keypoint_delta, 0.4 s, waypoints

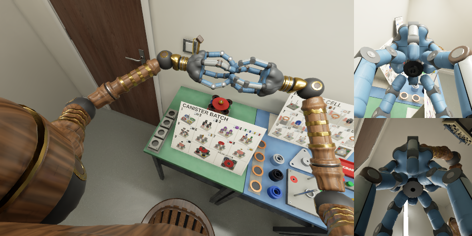R 234 419 513, -95 0 31, -30 -19 -93, 32, tips 0 -26 178, 26 0 177, 0 26 178, -26 0 178. L 217 419 520, 95 0 -31, -18 -83 -53, 47, tips 0 34 178, 32 1 178, 0 -33 178, -33 0 178. Base. Camera 1719, 0 82 57, 100 0 0

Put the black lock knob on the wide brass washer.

R500500500495497487504503514t500511494i483500491m500483492r516500492 L499501500497491495501509506t500505500i508499501m500493501r493500500 B500500500
